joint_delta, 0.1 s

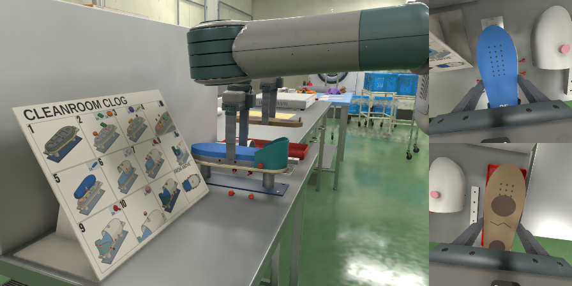R joints 82 58 -81 107 -93 94 -131, 573 -355 126, 0 0 -100, 0 -100 0, 93. L joints 84 21 -88 103 -95 91 83, 561 31 99, 0 0 -100, 1 -100 0, 94. Torso joints 728. Base. Camera 255 911 339, 38 -89 -23, -92 -40 1

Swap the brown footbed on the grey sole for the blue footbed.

R500500500500500500500490 L499499499498499499498518 B500500500
